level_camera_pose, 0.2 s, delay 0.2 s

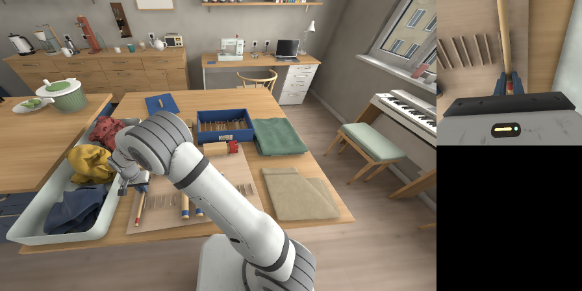R -351 670 359, 1 100 0, -99 1 -13, 13. Base. Head 3 46. Camera 1541, 0 72 70, 100 0 0
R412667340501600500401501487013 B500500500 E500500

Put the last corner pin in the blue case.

R419644346502600501403502523000
